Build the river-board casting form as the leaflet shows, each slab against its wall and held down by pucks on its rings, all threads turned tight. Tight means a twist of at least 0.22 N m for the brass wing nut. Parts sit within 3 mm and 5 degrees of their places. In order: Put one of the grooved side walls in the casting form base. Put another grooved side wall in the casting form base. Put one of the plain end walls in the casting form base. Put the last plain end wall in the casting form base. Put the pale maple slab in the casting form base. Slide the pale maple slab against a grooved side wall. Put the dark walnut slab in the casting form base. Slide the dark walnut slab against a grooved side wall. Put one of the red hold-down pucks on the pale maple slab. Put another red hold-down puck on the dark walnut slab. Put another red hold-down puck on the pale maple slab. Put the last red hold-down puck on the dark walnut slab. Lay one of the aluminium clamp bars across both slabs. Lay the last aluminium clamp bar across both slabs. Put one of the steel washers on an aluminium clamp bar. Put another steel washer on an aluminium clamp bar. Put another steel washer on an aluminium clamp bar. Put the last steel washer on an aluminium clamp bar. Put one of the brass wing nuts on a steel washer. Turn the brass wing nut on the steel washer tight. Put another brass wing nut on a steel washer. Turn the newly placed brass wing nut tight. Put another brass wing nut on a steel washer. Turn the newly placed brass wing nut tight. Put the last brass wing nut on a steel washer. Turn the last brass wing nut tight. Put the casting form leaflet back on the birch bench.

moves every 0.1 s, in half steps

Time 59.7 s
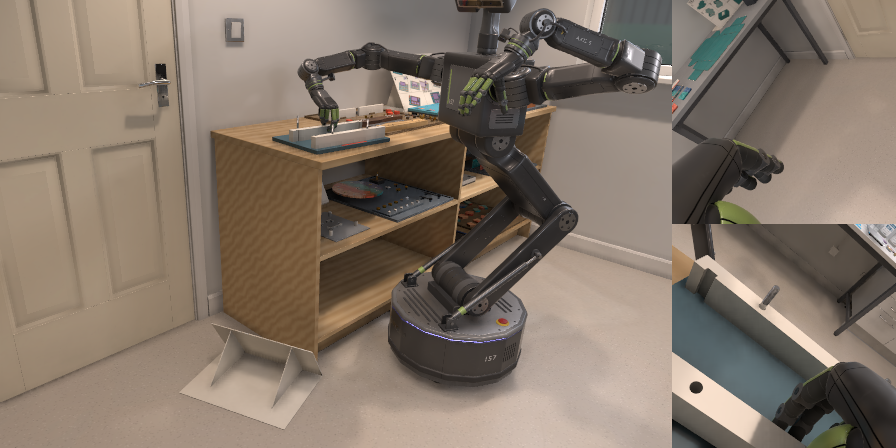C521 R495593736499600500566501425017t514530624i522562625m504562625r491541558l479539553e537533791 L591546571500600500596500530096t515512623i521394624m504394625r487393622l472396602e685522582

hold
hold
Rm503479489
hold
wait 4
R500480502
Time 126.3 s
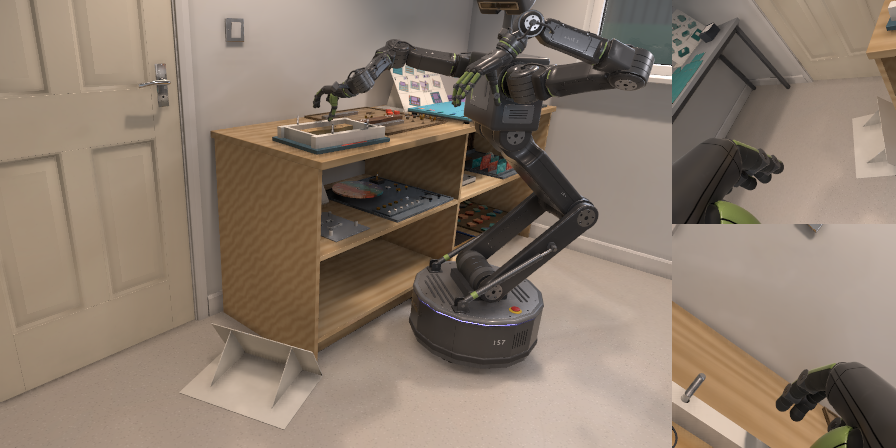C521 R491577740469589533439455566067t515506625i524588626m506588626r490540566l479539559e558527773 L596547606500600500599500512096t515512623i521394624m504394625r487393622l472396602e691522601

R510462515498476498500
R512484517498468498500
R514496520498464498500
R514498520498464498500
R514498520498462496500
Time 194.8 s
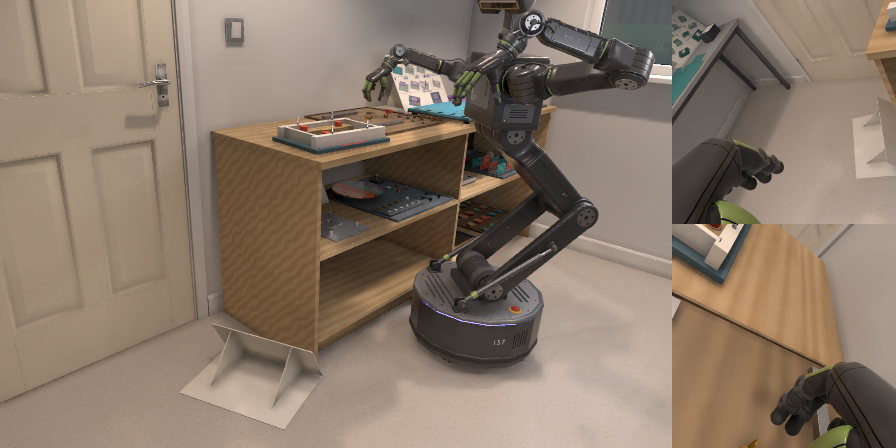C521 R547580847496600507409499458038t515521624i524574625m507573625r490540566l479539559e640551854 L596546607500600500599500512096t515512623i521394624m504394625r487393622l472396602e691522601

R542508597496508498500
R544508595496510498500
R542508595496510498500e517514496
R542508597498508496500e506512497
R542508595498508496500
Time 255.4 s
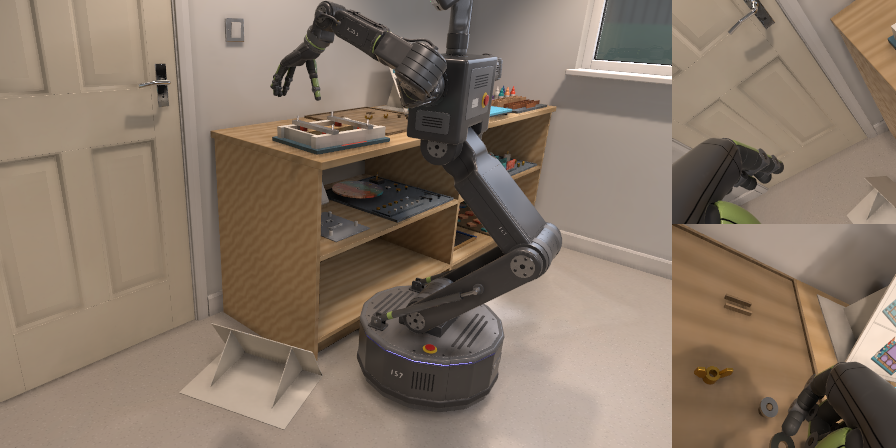C521 R582591852499600501471499596007t518531606i518562608m506545565r490541558l478541552e652539783 L477546611500600500584500445096t515512623i521394624m504394625r487393622l472396602e545522545

R435474435
R429480430500498500500
R429484430
R427484430
R427482430498498500500e456482515
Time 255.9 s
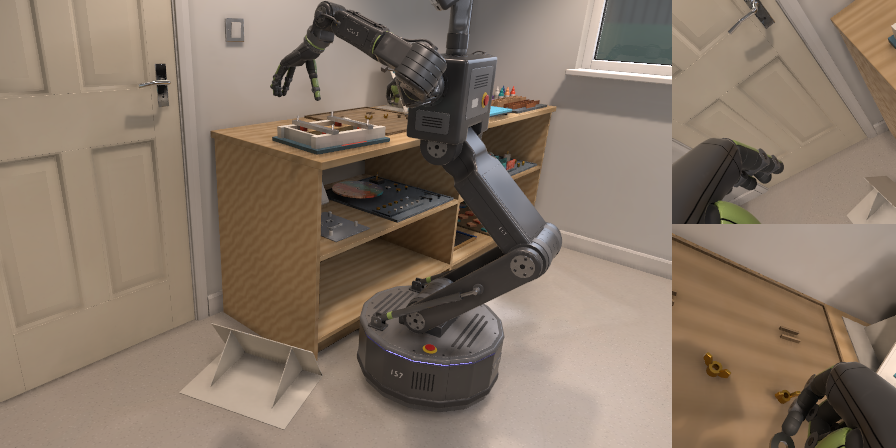C521 R563586833499600501470499595007t518531606i518562608m506545565r490541558l478541552e646538786 L477546611500600500584500445096t515512623i521394624m504394625r487393622l472396602e545522545

R427482428e454478515
R429484428500498500500e448476514
R429486428
R427484430
R427486428498498500500
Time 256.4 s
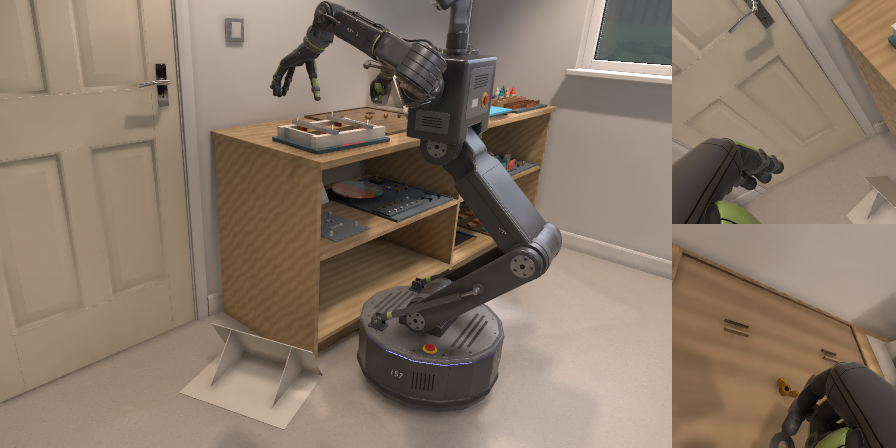C521 R543581813499600501469499595007t518531606i518562608m506545565r490541558l478541552e631532790 L477546610500600500584500445096t515512623i521394624m504394625r487393622l472396602e545522545

R427486428
R429486430e421474502
R427486430500498500500
R427486428500496500500
R429488428
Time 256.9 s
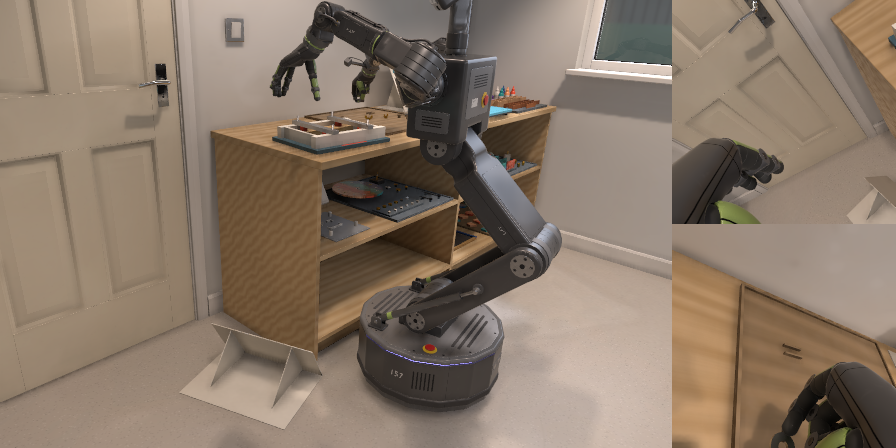C521 R523578792499600500466499594007t518531606i518562608m506545565r490541558l478541552e609526790 L477547610500600500584500445096t515512623i521394624m504394625r487393622l472396602e545522545

R429488428t499503498r500501500e414480481
R429490428e412480474
R429490430500498500500e415488471
R429492430e415490465
R431494430e416492459
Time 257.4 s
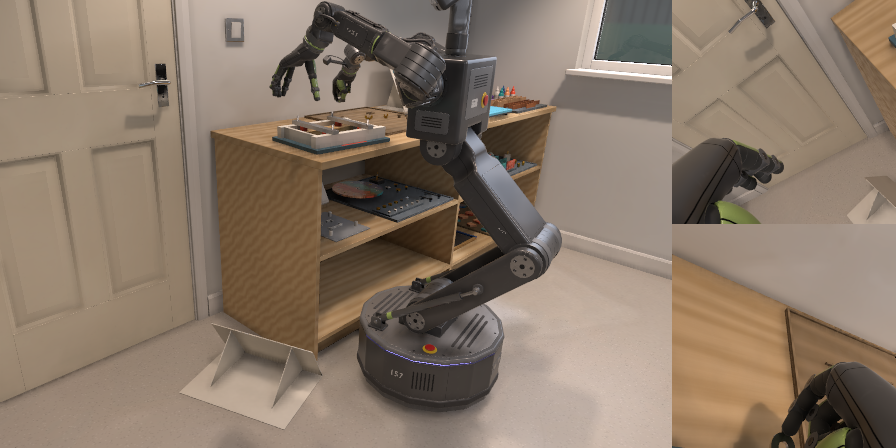C521 R503576772499600500466500594007t518531606i518562608m506545565r490542558l478541552e584522783 L477547610500600500584500445096t515512623i521394624m504394625r487393622l472396602e545522545

R431494428500498502500e419494453
R429496428e419498447
R429496428e422500441
R431498428500498500500e425502435
R431500428e431506432
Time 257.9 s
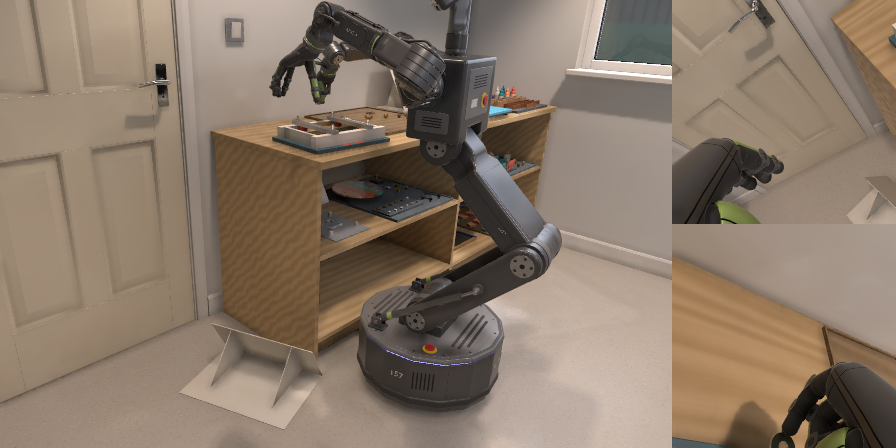C521 R483575752499600500464500593007t517531606i518562608m506545565r490542558l478541552e562521767 L477547610500600500584500445096t515512623i521394624m504394625r487393622l472396602e545522545

R431500430500498502500e434508426
R435502435500498502500
R442504439500498502500
R459512455e461534448
R475522473e473542467
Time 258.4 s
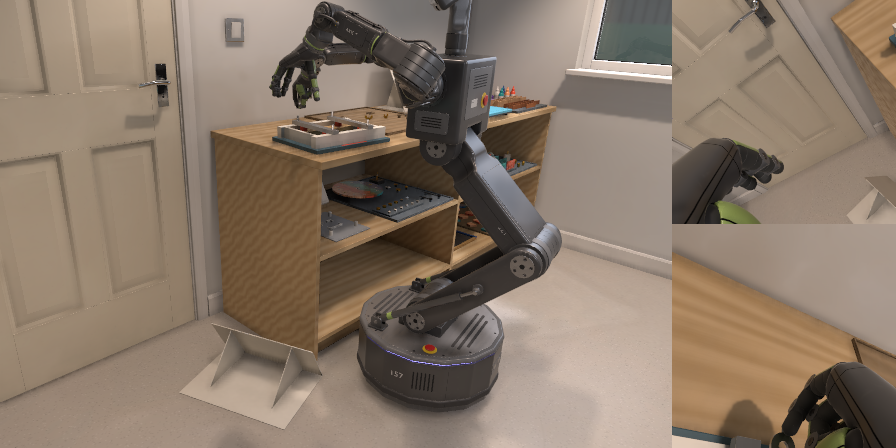C521 R468577736499600500463500593007t517531606i518562608m506545565r490542558l478541552e547526749 L476547610500600500584500445096t515512623i521394624m504394625r487393622l472396602e545522545

R489524489e486534484
R498518498e491522493
R502508502e494514497
R502502500
hold
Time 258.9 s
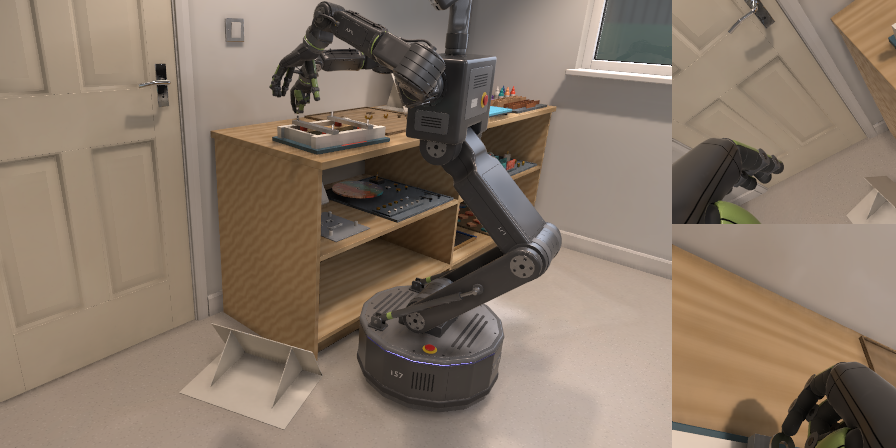C521 R467582735499600500463500593007t517531606i518562608m506545565r490542558l478541552e546532747 L477547610500600500583500445096t515512623i521394624m504394625r487393622l472396602e545522545

hold
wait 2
R504496502
R506496503
hold
R504498500
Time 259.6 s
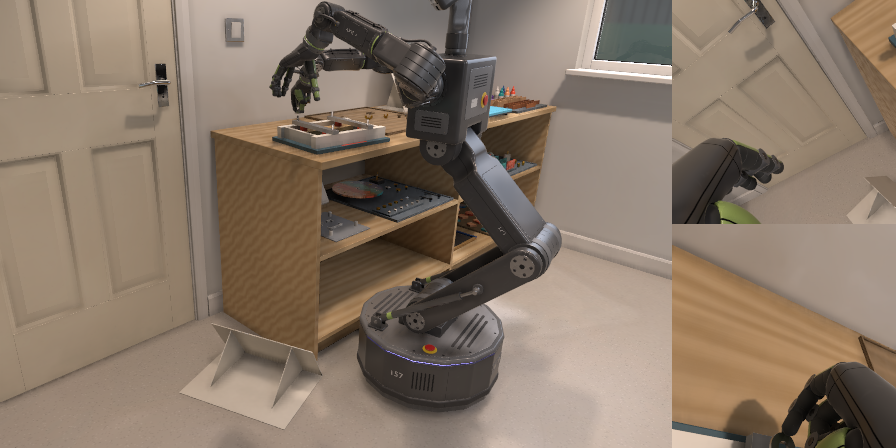C521 R467581735499600500463500593007t517531606i518562608m506545565r490542558l478541552e546532748 L477547610500600500584500445096t515512623i521394624m504394625r487393622l472396602e545522545

hold
hold
R504502500498500504500
R504504500497500506500
R504504500497500506500
R502504500
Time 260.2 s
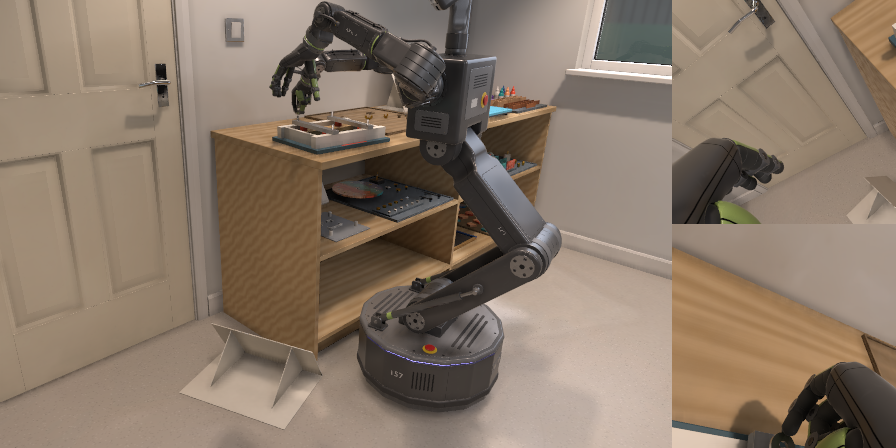C521 R467582735496600498463500593007t517531606i518562608m506545565r490542558l478541552e547533750 L477547610500600500584500445096t515512623i521394624m504394625r487393622l472396602e545522545

hold
hold
hold
hold
R502500502500500502500
R502502502
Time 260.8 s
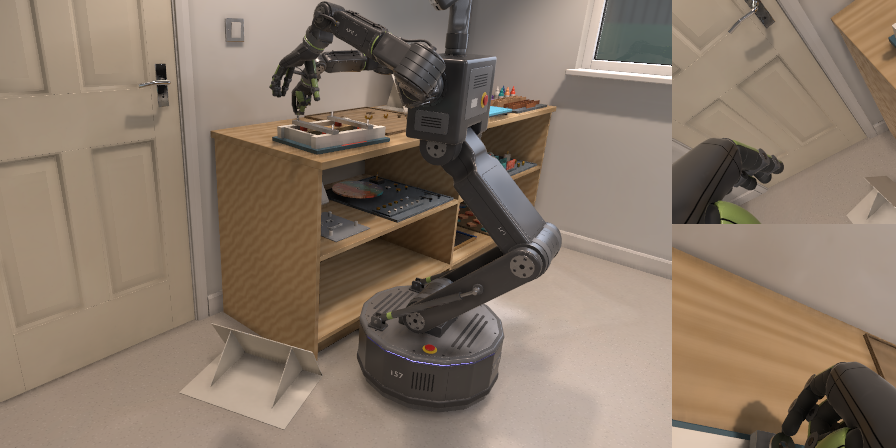C521 R467583735495600498463500593007t517531606i518562608m506545565r490542558l478541552e547533750 L477547610500600500584500445096t515512623i521394624m504394625r487393622l472396602e545522545

R502504502
R502504500
R502506500
R504510500
R504510500
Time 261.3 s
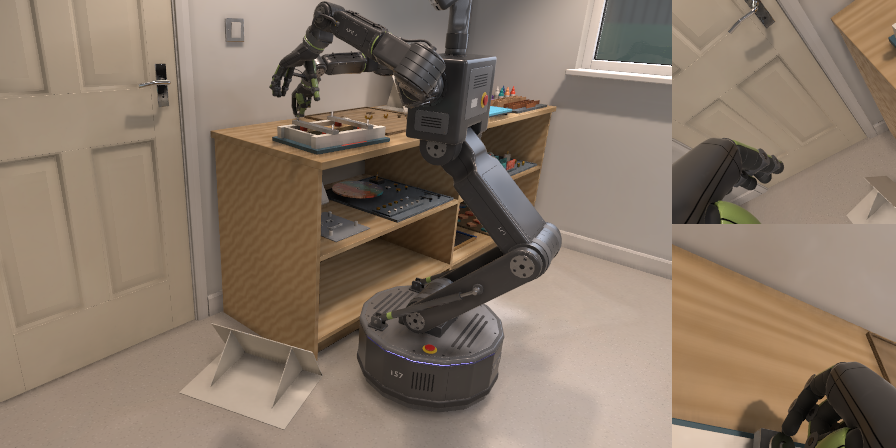C521 R467585735495600498463500593007t517531606i518562608m506545565r490542558l478541552e547535750 L477547610500600500584500445096t515512623i521394624m504394625r487393622l472396602e545522545

R502510502
R502510500
R502510500
R502506500
hold
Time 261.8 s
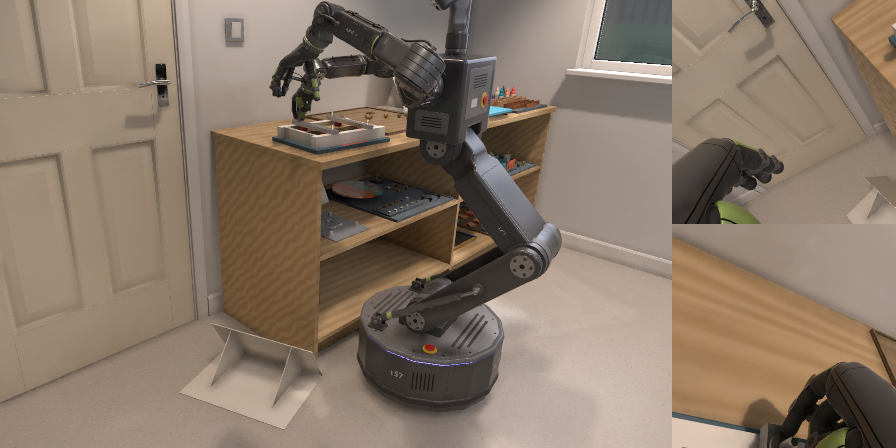C521 R467588735495600498463500593007t517531606i518562608m506545565r490542558l478541552e547536750 L477547610500600500584500445096t515512623i521394624m504394625r487393622l472396602e545522545

hold
Rt499502499i501496498
Rt500501500i500498500
Rt500499500i500501500
Rt500496500i499504500
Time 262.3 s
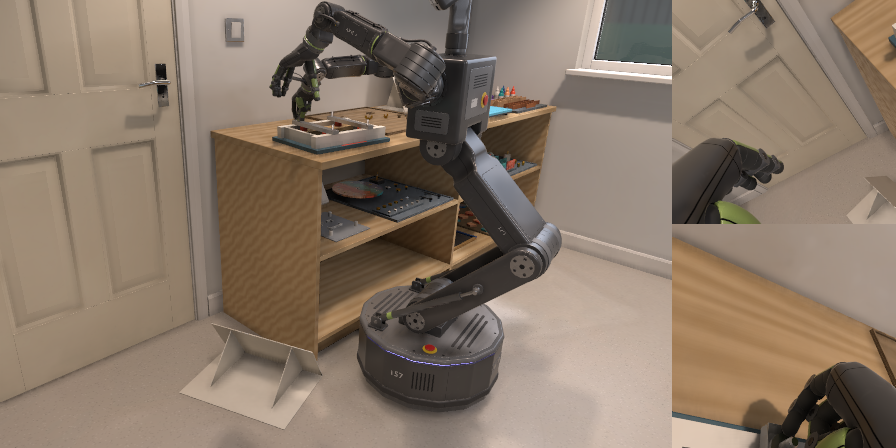C521 R467588735495600498463500593008t517531607i518562608m506545565r490542558l478541552e547536750 L477547610500600500584500445096t515512623i521394624m504394625r487393622l472396602e545522545

Rt500494500i500506500
Rt500494501i499507500m500499504r500498503l500498502
Rt500497500m500500506r500497504l500498503
Rm500500506r500499506l500499503
Ri500500499m500500505
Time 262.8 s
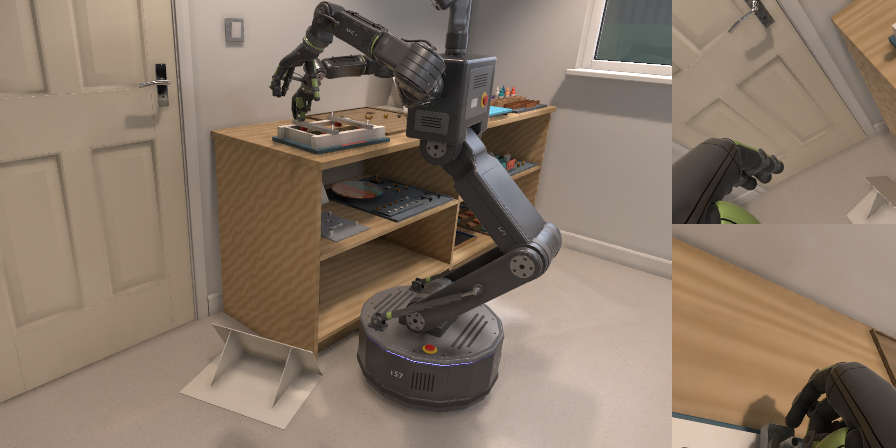C521 R467588735495600498463500593017t517524607i517570608m506544571r490540562l478539555e547536750 L477547610500600500584500445096t515512623i521394624m504394625r487393622l472396602e545522545

Ri500500499m500499504r500501503l501500502
Rr500500502
Rr500500502
Rl500500502
R502494500t500499500i500501500
R502474500l500500502
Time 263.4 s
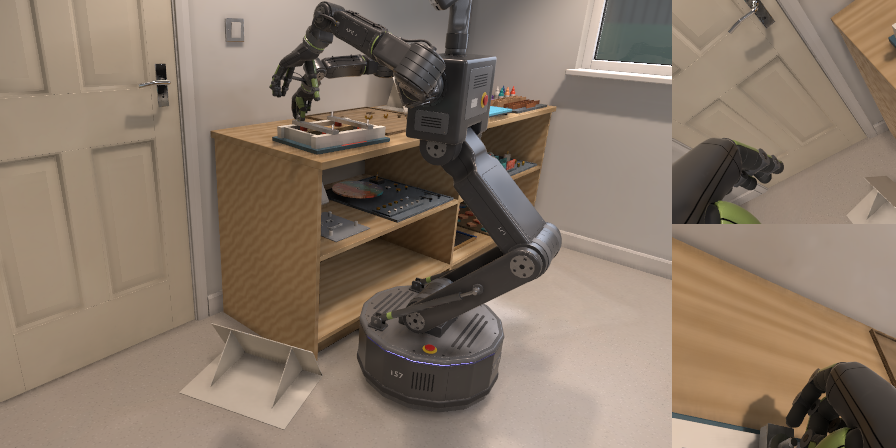C521 R467588735495600498463500593017t517524607i517570607m506543574r490540566l478539558e547536750 L477547610500600500584500445096t515512623i521394624m504394625r487393622l472396602e545522545

R506454505
R525454525
R547464545500502500500e533474550
R566480563498504500500e549480568
R573490572500504500500
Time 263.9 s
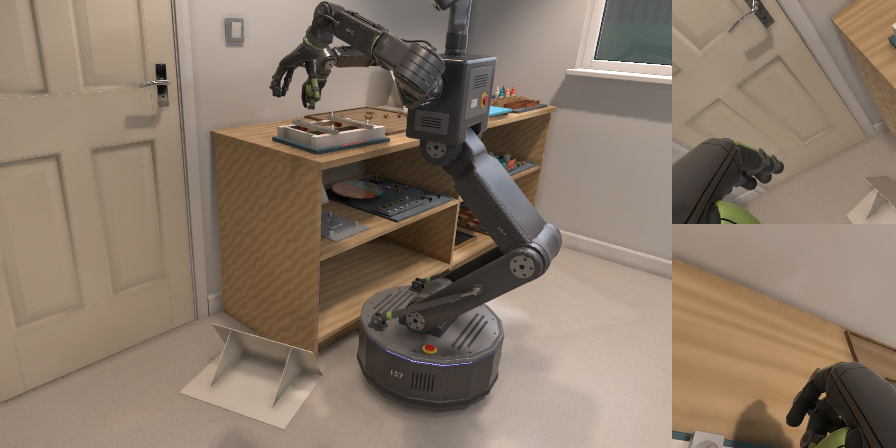C521 R478578746494600498465500594018t517524607i517571608m506543574r490540566l478539559e554530760 L477547610500600500584500445096t515512623i521394624m504394625r487393622l472396602e545522545

R574496574500506498500
R575496572500506498500
R575500572500506498500e572498560
R574500574500506498500e575496554
R572500574500508498500e575500548
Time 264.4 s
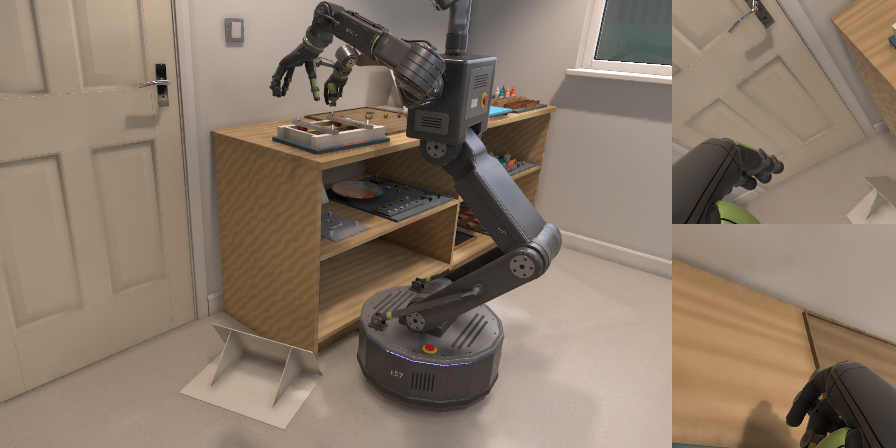C521 R498578766495600499470500595018t517524607i517571608m506543574r490540566l478539559e574530778 L477547610500600500583500445096t515512623i521394624m504394625r487393622l472396602e545522545

R572502576500508498500e576502542
R572504576500508498500e580504539
R574504574500510498500e579506533
R574506574500510498500e578506527
R572506576500510498500
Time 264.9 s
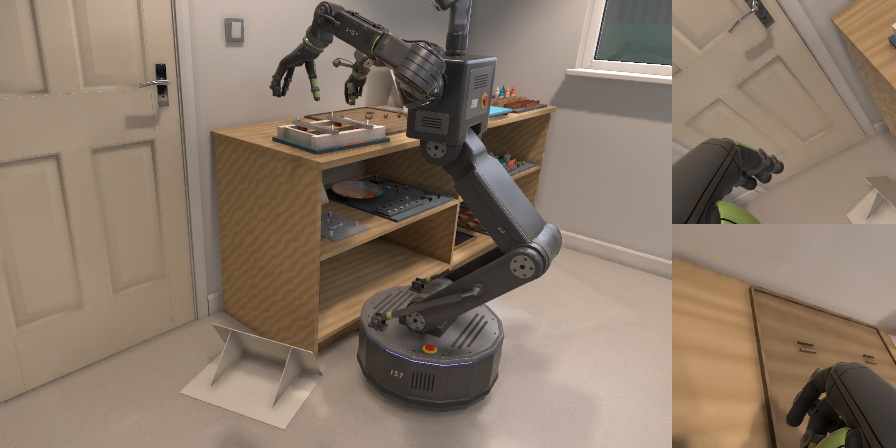C521 R518580787496600499479500598018t517524607i517571608m506543574r490540566l478539559e595531788 L477547610500600500584500445096t515512623i521394624m504394625r487393622l472396602e545522545

R572506576500510500500
R572508574500510500500
R572510574500510498500
R572508576500510498500e574508504
R572508576500510498500e572504500
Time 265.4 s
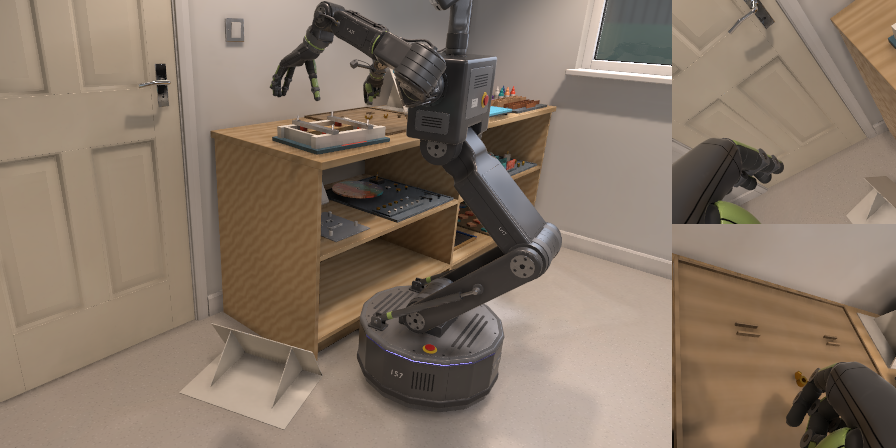C521 R538582808497600500488500599018t517524607i517571608m506543574r490540566l478539559e617535792 L477546610500600500583500445096t515512623i521394624m504394625r487393622l472396602e545522545

R572510574500510498500e571504496
R572512574500508500500
R572510574500508500500
R572510574500510498500
R572512574500508498500
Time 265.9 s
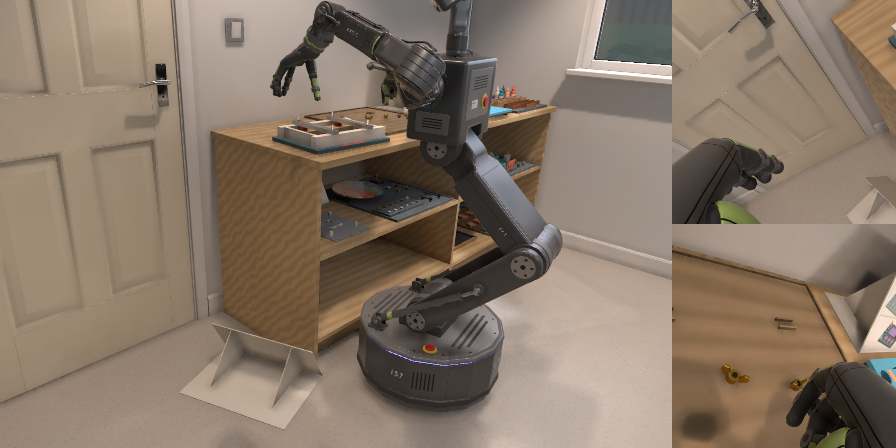C521 R558585828498600500496500600018t517524607i517571608m506543574r490540566l478539559e635537790 L477546610500600500584500445096t515512623i521394624m504394625r487393622l472396602e545523545

R572512574502508500500
R572512574502508500500e542500486
R573510572500506498500
R573510572500506498500
R573514572500506498500
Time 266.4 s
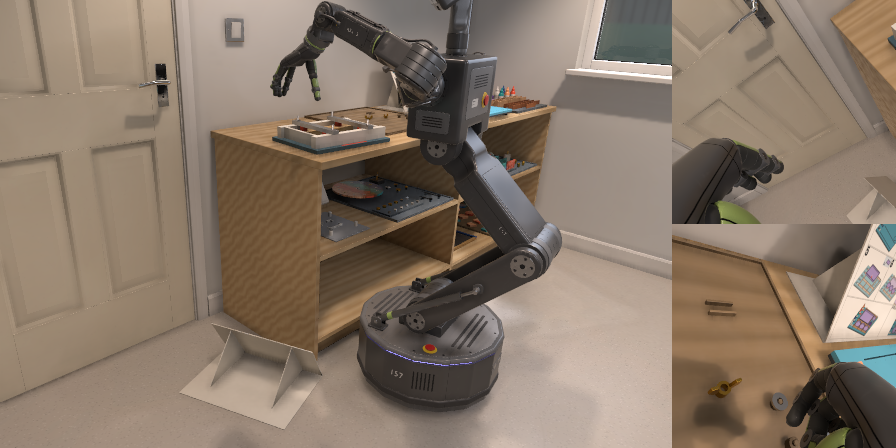C521 R576589847499600500502500600018t517524607i517571608m506543574r490540566l478539559e645539787 L477546611500600500583500445096t515512623i521394624m504394625r487393622l472396602e545522545

R571510572502506500500
R569510568502504500500
R564510563
R551512550502502498500
R535516534
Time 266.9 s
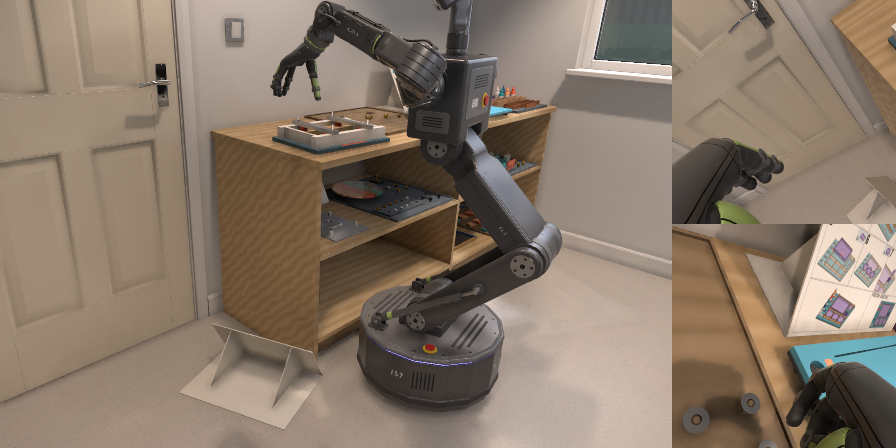C521 R596592865499600501505499600018t517524607i517571608m506543574r490540566l478539559e648540785 L477546611500600500584500445096t515512623i521394624m504394625r487393622l472396602e545522545

R518518518
R505518507
hold
hold
hold
hold
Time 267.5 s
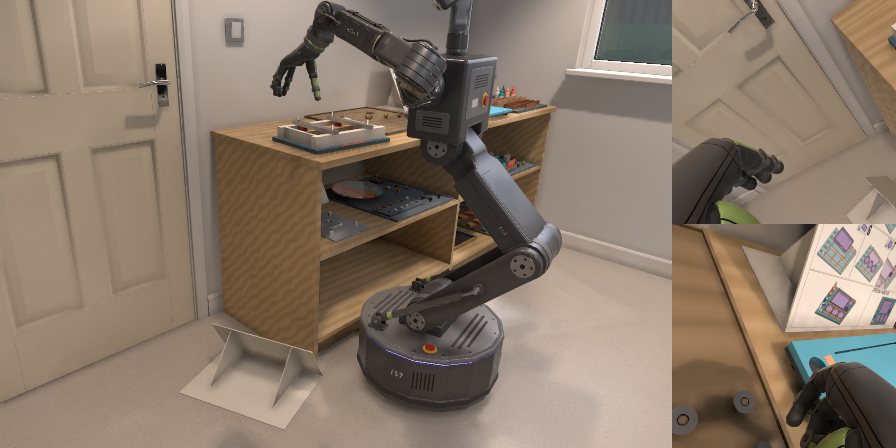C521 R597595867500600501506499600018t517524607i517571608m506543574r490540566l478539559e648541785 L477546611500600500584500445096t515512623i521394624m504394625r487393622l472396602e545522545

hold
R496500498
hold
hold
R496510500498500500500
R496522498
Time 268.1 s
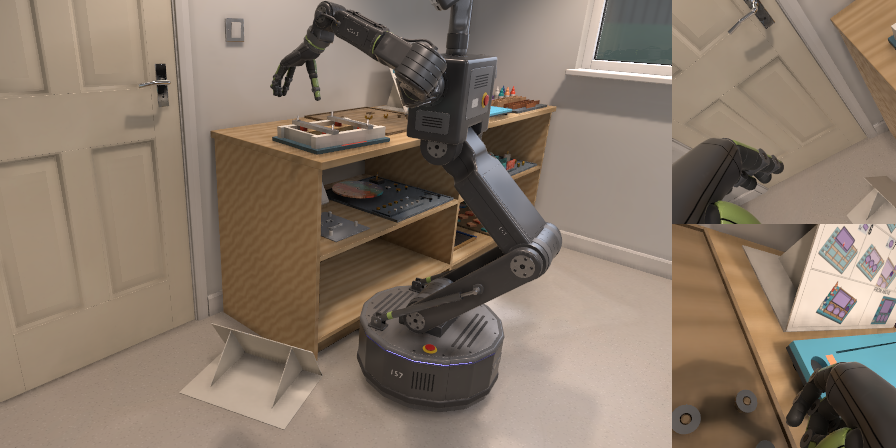C521 R597597866500600501506499600018t517524607i517571608m506543574r490540566l478539559e648541786 L477546611500600500584500445096t515512623i521394624m504394625r487393622l472396602e545522545

R498524500
R498518500500502500500
R498516500
R498514500500500500500
hold
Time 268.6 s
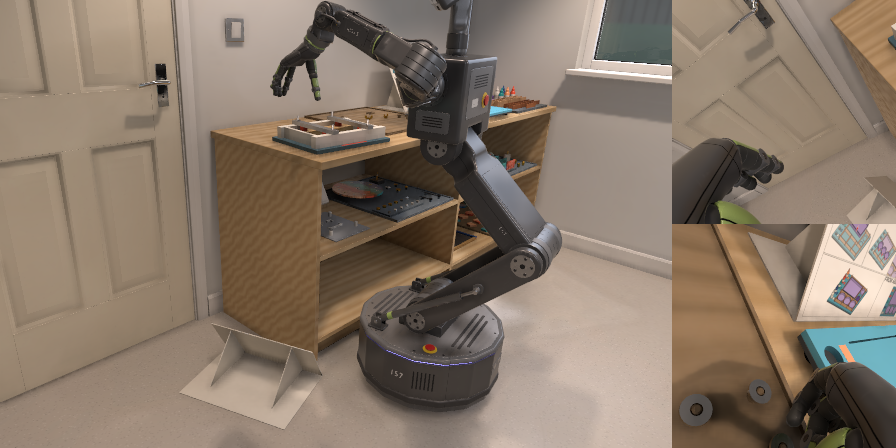C521 R596602866500600500506500600018t517524607i517571608m506543574r490540566l478539559e647542786 L477546611500600500584500445096t515512623i521394624m504394625r487393622l472396602e545522545

hold
hold
Rt500505500i500495500
hold
R500500500
Ri500495500
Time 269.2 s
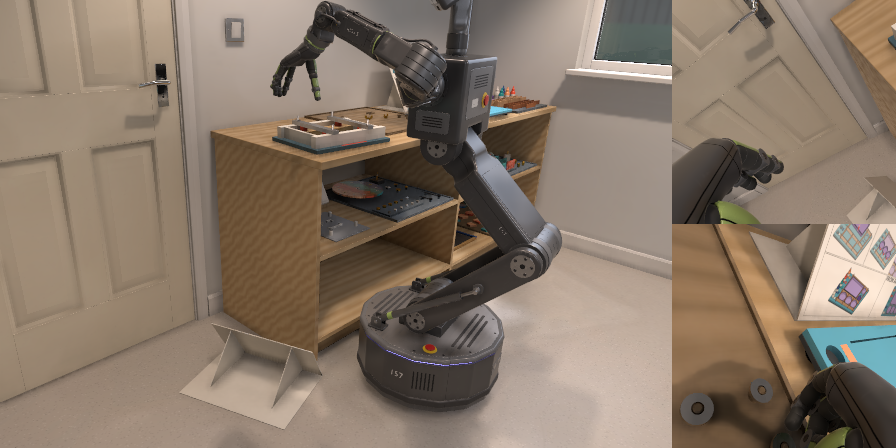C521 R596602866500600500506500600012t517528607i517566608m506543574r490540566l478539559e647542786 L477546611500600500584500445096t515512623i521394624m504394625r487393622l472396602e545522545

Rt500501500i501495500
Rt500497500i500499500
Rt500501499i500497499m500500499r500500499l501500499
Rt500503500i500498500m500501500r500500501l501500500
hold
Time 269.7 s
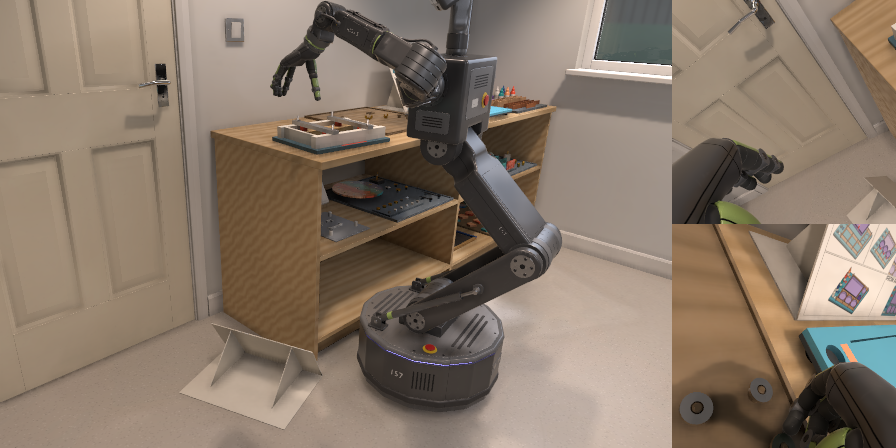C521 R597603866500600500506500600009t517529606i518562607m506543573r490540566l479539559e647542786 L477546611500600500584500445096t515512623i521394624m504394625r487393622l472396602e545522545

Rt500501500i500499500m500500501r500500501l500500501
Rt500502499i500497499m500500499r500500498l500500499
Rt501503498i501496498m500500497r500500497l500500497
Rt501504498i501495498m500500497
Rm500500497r500500497
Rm500500497r500500497l501501498
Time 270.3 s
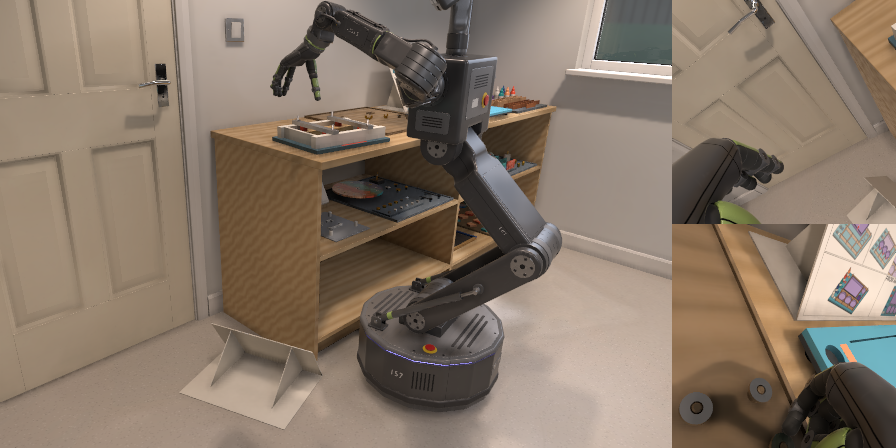C521 R597602866500600500506500600008t518530607i518562608m506544570r490540563l479539556e647542786 L477546611500600500584500445096t515512623i521394624m504394625r487393622l472396602e545522545

Rm500500497l501501498
Rt500504498m500500497r500500497l500501498
R498498500
R498496500m500500497r500501497l500500498
R498494500
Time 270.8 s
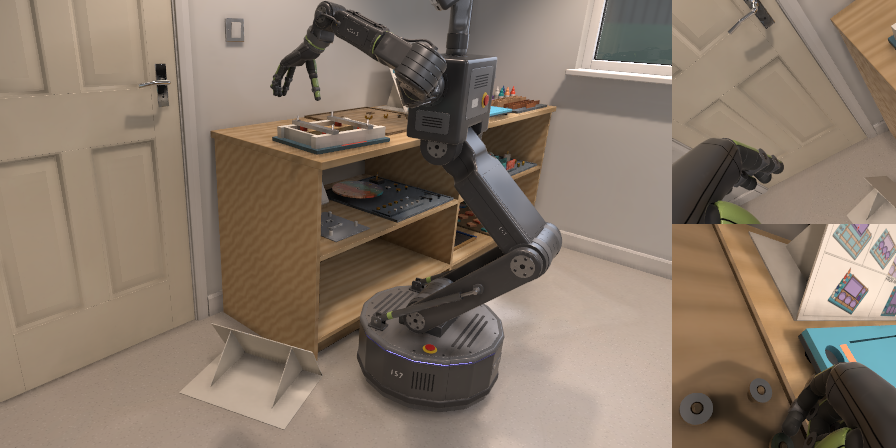C521 R597602866500600500506500600008t517530607i518562608m506544566r490541559l479540553e647542786 L477546611500600500584500445096t515512623i521394624m504394625r487393622l472396602e545522545

R498492500
R498490500
R498486500m500501499r500501499l500501499
R498482500
R498480500
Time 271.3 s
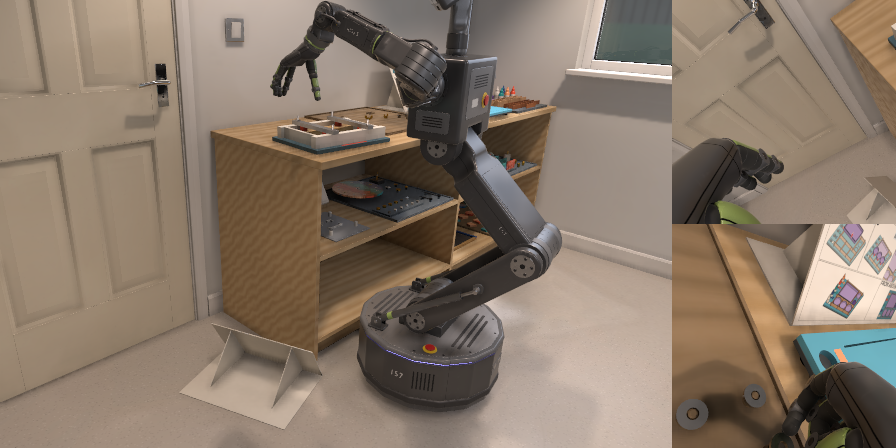C521 R596599866500600500506500600008t517530607i518562608m506545564r490542557l478541552e647541786 L477546611500600500584500445096t515512623i521394624m504394625r487393622l472396602e545522545

R500484500
hold
hold
hold
R495480493
R490460485500496500500
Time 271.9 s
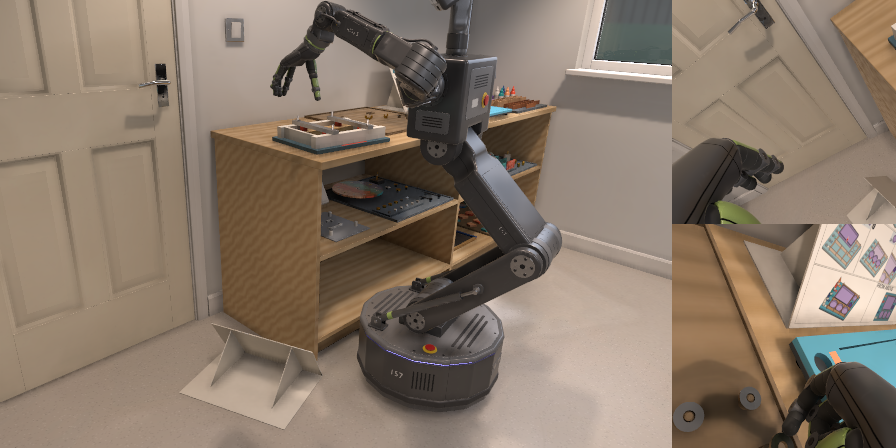C521 R596596866500600500506500600008t517530607i518562608m506545564r490542557l478541552e648541786 L477546611500600500584500445096t515512623i521394624m504394625r487393622l472396602e545522545

R474460459500492500500
R459472431500488500500
R451478414500484500500
R448482408500484500500
R444486405498482500500
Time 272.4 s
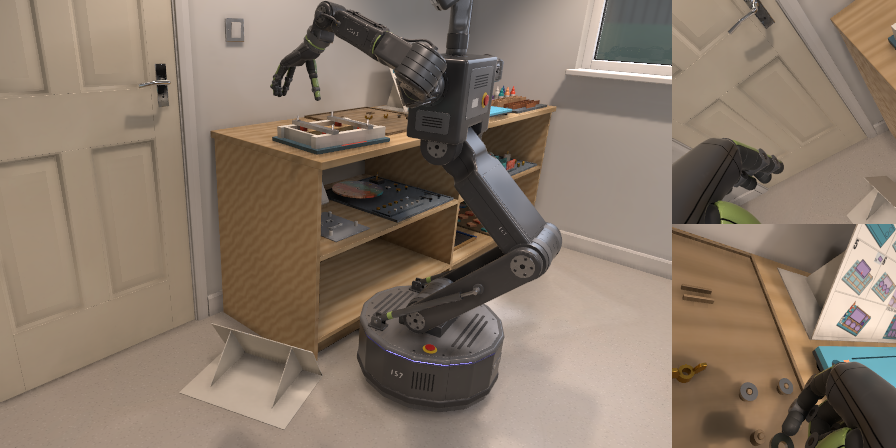C521 R586588848499600501494499600008t517530607i518562608m506545564r490542557l478541552e654540783 L477546611500600500584500445096t515512623i521394624m504394625r487393622l472396602e545522545

R444486407498482500500
R446486408498482500500
R444486407498482500500
R444486407498482500500
R444486407498482500500
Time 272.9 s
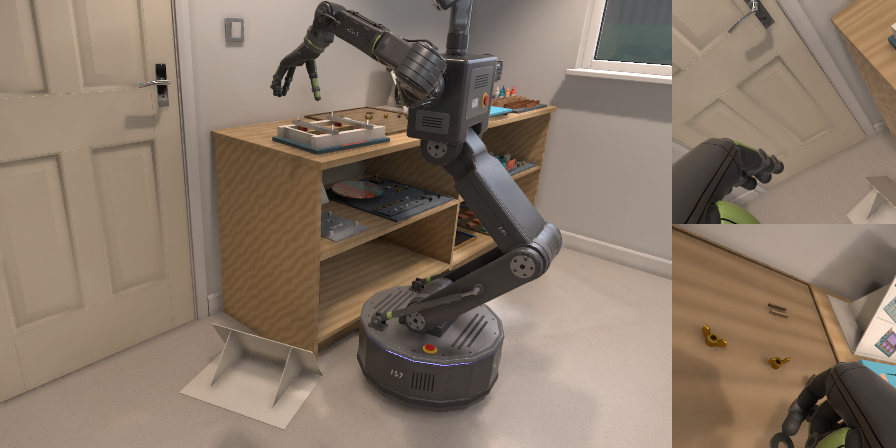C521 R572585825499600501479499598008t517530607i518562608m506545564r490542557l478541552e652540783 L477546610500600500584500445096t515512623i521394624m504394625r487393622l472396602e545522545

R444486407498482500500e468488515 Le500502500
R443486409498482500500
R443484411500484500500
R444488407498484500500
R444488407498482500500
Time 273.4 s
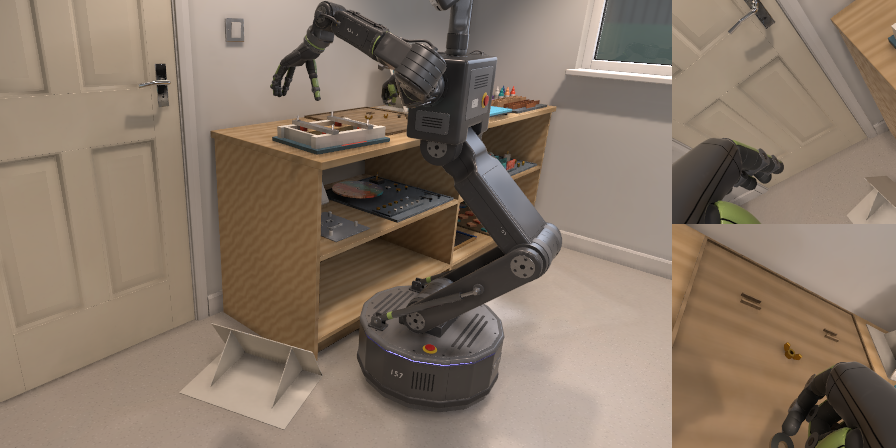C521 R557581799499600501464499593008t517530607i518562608m506545564r490542557l478541552e641537788 L477546610500600500584500445096t515512623i521394624m504394625r487393622l472396602e545522545

R443488409500482500500e426478516
R443488409500484500500
R445488410498484500500
R445490410498484500500
R446490408500484500500
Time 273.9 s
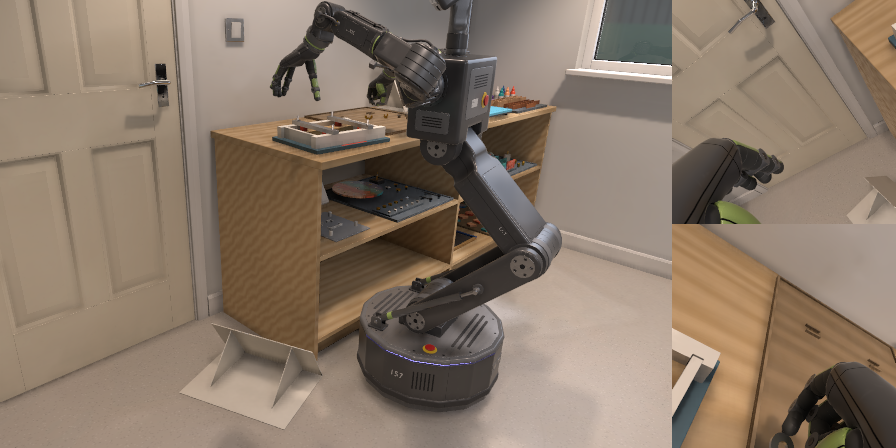C521 R540578771499600500448500585008t517530607i518562608m506545564r490542557l478541552e618532791 L477547610500600500583500445096t515512623i521394624m504394625r487393622l472396602e545522545

R444490407500484500500e396476491
R445492410498484500500
R445494410498486500500
R448496408498486500500
R448494408500486502500e400486459
